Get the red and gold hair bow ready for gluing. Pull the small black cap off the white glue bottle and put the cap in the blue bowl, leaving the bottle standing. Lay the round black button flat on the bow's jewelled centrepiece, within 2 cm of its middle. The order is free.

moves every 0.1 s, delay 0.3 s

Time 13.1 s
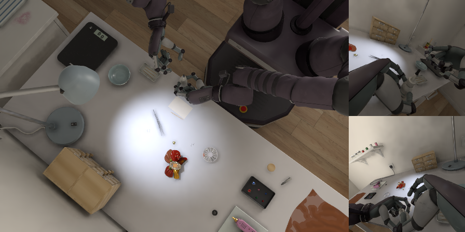C579 R499721337566552445439494421027t515512622i515572623m506535580r491533570l478531562e524623405 L504743331443547567576501565013t516479622i516439623m507462565r491464558l477464551e604645289

hold
Rt501498504i500505504m500500505r500499502
Rt504489513i501516513m499503523r500499516l500498507
Rt500477516i502524515m498533550r498514545l498500534
Rt500469511i504529512m498557552r497549561l493529559
Ri505518505m499566534r497575547l492571550
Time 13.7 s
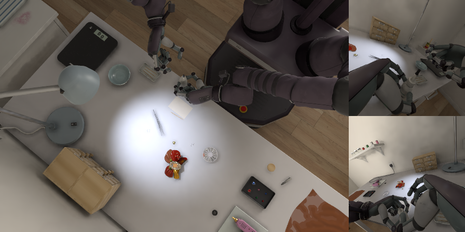C579 R498721337565554446439494421030t516510624i515575626m506535583r491532571l478531563e525622405 L504743331443547567576501565013t516479622i516439623m507462565r491464558l477464551e604645289

Rt499487498i504511501m500537510r499555520l494573522
Ri502504500m500522501l501549496
Rt499498499r500512499l503517494
Rl502506497
Rl501504498
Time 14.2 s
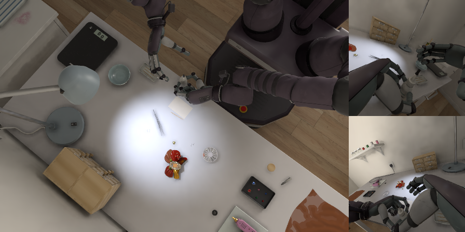C579 R498721337565554446439494421112t516477638i521608640m504601640r488600637l469599624e525622405 L504743331443547567576501565013t516479622i516439623m507462565r491464558l477464551e604645289

hold
R502497499501499502500t500509502i500494500m500495500r500496500l500496500
R503495498505498508500l500496502
R506492496508496513500t500516502i500488500m500488500r500489500l500488501
R507490495511495517500t500507501i500487500m500488500r500489500l500488500
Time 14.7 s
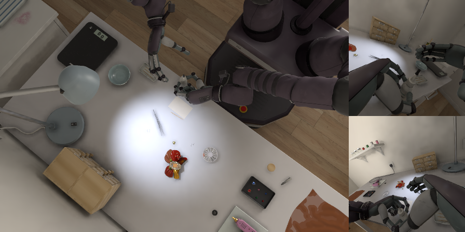C579 R498721337565554446439494421114t515476637i521609640m504609640r488610636l472610619e525622405 L504743331443547567576501565013t516479622i516439623m507462565r491464558l477464551e604645289

R509490494512494518500t500512500i500488500m500488500r500489500
R509491494512494519500t500511500i500488500m500488500r500488500l500489499
R509492494512494519500t500511500i500488500m500488500r500488500l500488500
R509493494512494519500t500511500i500488500m500488500r500488500l500488500
R509493492512494519500t500511500i500488500m500488500r500488500l500487500
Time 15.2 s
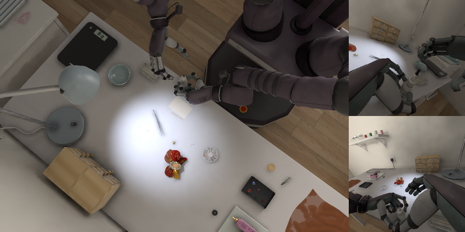C579 R500719336556571457446493416083t515494640i521591640m504592640r488595636l472593621e533618409 L504743331443547567576501565013t516479622i516439623m507462565r491464558l477464551e604645289

R510495492512494519500i500488500m500488500r500488500l500488500
R510496492512494520500t500506500i500488500m500488500r500488500l500488500
R510498492512494520500t500504500i500488500m500488500r500488500l500495500
R510499492512494520500t500505500i500495500m500495500r500489500l500495500
R510501492512494519500t500506500i500495500m500495500r500495500l500496500
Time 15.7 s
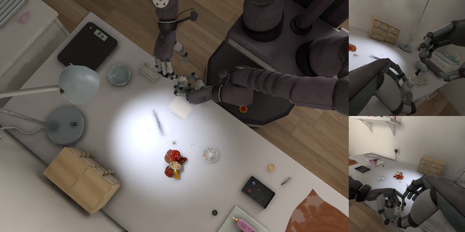C579 R502718334538589475455494411047t515511640i521572640m504573641r488575636l472572621e543614416 L504743331443547567576501565013t516479622i516439623m507462565r491464558l477464551e604645289

R509502492512494519500t500507500m500497500r500497500
R508503492511494519500t500501500m500498500
R508502492509495517500t500501500m500499500
R507501494506496512500t500502500i500499500m500499500
Rt500502500i501500500
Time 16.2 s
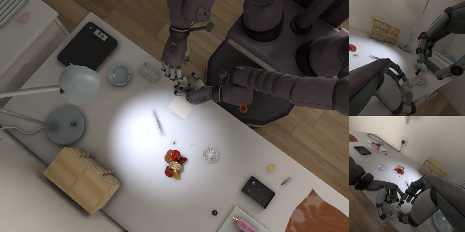C579 R504719332513599493464498407028t515519640i521562641m504562641r488563636l472565621e550613420 L504743331443547567576501565013t516479622i516439623m507462565r491464558l477464551e604645289

Rt500504500i500499500
Ri500501500
Rt500502500
Rt500503500i500498500m500498500r500497500l500498500
R501501499t500504499m500499499r500496500l500497500 Lt501491498i502514493
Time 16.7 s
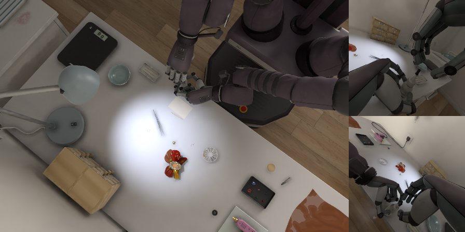C579 R506720331500600500468500405025t515521640i521561641m504561641r488562636l472565621e553612419 L504743331443547567576501565013t516479622i516439623m507462565r491464558l477464551e604645289

R502505497501501501500t500502500i500499500m500499500r500498500
R502508497t500502500i500499500r500496500l500496500
R503510498t500502499m500499500
R502508499t500503500i500496500m500495500
Rt500503500i500498500m500499500
Rt499499500m500499500
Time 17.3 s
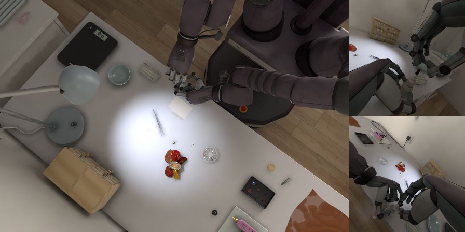C579 R506721330500600501467501405020t515525640i521560641m504560640r488559636l472561621e553612418 L504743331443547567576501565013t516479622i516440623m507462565r491464558l477464551e604645289

Rt500501500i500498500m500499500r500495500l500495500
Ri500499500m500499500r500498500l500498500
Rt500504500i500495500m500495500r500494500l500495500
Rt500504500i500495500m500495500r500495500l500495500
Rt500504500i500495500m500495500r500495500
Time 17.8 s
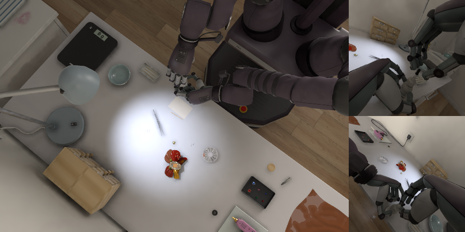C579 R506723330500600501467500406015t515527639i521557641m504558640r488555636l472558621e552612416 L504743331443547567576501565013t516479622i516440623m507462565r491464558l477464551e604645289

Rt500504500i500495500m500495500r500496499l500495500
Rt500504500i500495500m500495500
Rt499504500i500495500m500495500
Rt500501500i500499500m500500499r500497500l500497500
Rt500502499i500499499m500500499
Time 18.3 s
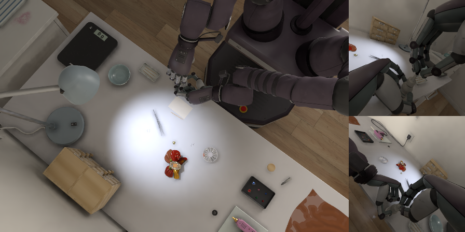C579 R506723330500600501467500406002t516533639i521550641m504551640r488548636l472551621e552612416 L504743331443547567576501565013t516479622i516440623m507462565r491464558l477464551e604645289

Rt500504499i500497499m500498499r500497500l500497500
R501497501r500498500
R502494501
R501491501
R502487500t500503499
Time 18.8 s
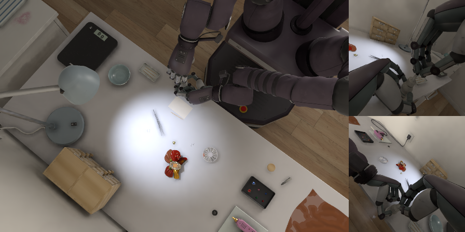C579 R506723330500600501467500406000t515534639i521547641m504549641r488544636l472546621e552612416 L504743331443547567576501565013t516479622i516440623m507462565r491464558l477464551e604645289

R501485500
R501483500
R501486500
R501491500
hold
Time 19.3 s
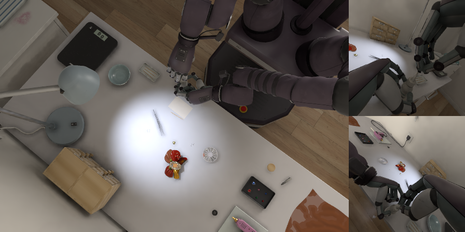C579 R506720330500600501467500406000t516536639i521545641m504548641r488542636l472545621e554612418 L504743331443547567576501565013t516479622i516440623m507462565r491464558l477464551e604645289

hold
hold
R490499502499502500500 Lt499492498i502512494
R479499503499504501500 Lt500496499i501506498
R465499505499506501500 Lt500501500i500499500
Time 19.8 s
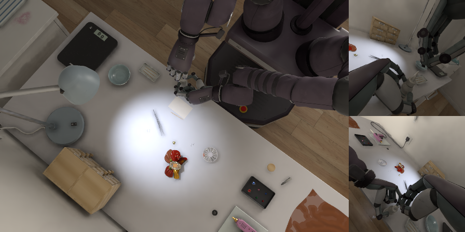C579 R506717330500600501467500406000t516537639i521545641m504548640r488542636l472545621e555612420 L504743331443547567576501565013t516479622i516440623m507462565r491464558l477464551e604645289

R457499506499508502500 L501499500t500503500i500498500
R451498508499509502500 L502498499t500505500i500496499
R447498509499509503500 L504497496t499511500i499488499m500502505r500502504l501502503
R445501509499510503500 L511491487m500501507r500503507l501502505
R445504509499510503500 L518484476t499503500i499495500m500501507r500504508l500501507
